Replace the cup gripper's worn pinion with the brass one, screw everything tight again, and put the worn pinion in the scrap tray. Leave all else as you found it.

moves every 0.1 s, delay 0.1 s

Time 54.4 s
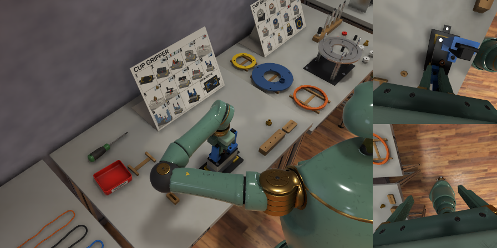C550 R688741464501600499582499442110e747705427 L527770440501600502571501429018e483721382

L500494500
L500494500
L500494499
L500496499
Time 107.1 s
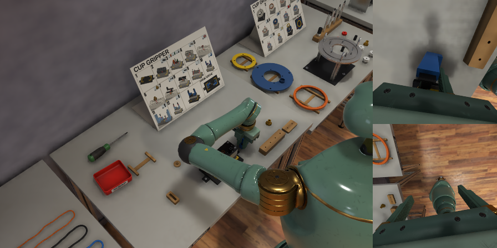C550 R688741464501600499582499442110e747705427 L556793463499600501570501429019e503734414

hold
hold
hold
L500493499
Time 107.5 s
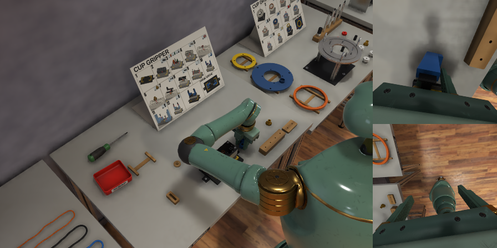C550 R688741464501600499582499442110e747705427 L555794463499600500570501429028e503734414

L501485499
L501473499
L501463499
L501458500
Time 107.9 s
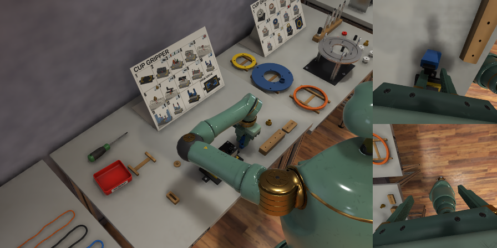C550 R688741464501600499582499442110e747705427 L556785463499600501570501429028e502730415

L499457499500502500500
L491463489499514500500e490479493
L482473478499528500500
L475485470500541500500
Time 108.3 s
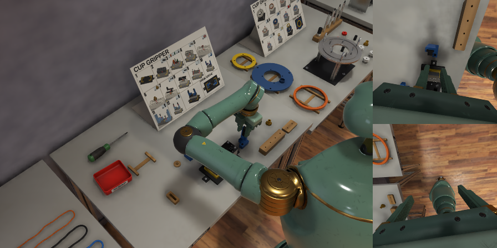C550 R688741464501600499582499442110e747705427 L553768460499600500558501419028e499720414

L471494464500550500488
L469499460499554500500
L470500461499554500500
L473501466499548500500
